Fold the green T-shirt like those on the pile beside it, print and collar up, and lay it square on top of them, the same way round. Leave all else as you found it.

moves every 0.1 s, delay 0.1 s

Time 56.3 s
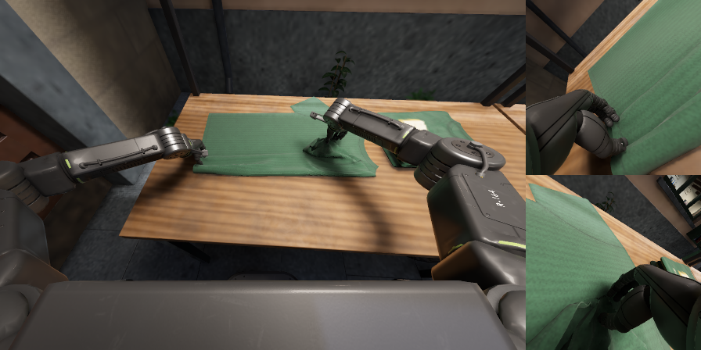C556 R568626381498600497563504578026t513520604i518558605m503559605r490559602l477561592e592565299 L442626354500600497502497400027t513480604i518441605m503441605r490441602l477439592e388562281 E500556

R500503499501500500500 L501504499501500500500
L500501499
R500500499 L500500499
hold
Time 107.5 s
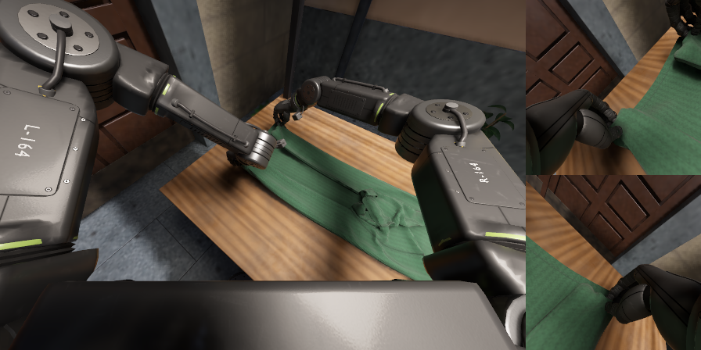C556 R516609385500600507421496562000t512537602i517549605m504549604r489544603l477545592e577552309 L485609338502600509561506421000t514462602i518450605m503452604r489455602l476454592e440522307 E500556

R500481498501501499500 L499482499502503499500
R500486499 L500486499
R500491499
hold
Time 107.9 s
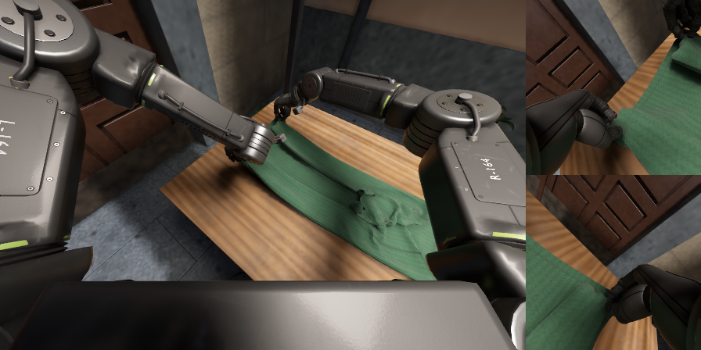C556 R517604385501600508422496562000t512537602i517549605m504549604r489544603l477545592e578547309 L485604338503599511559507420000t514462602i518450605m503452604r489455602l476454592e437518306 E500556

hold
hold
L499499499
R499499498
hold
L499499499
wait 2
R500494498501500499500 L499495498500501500500
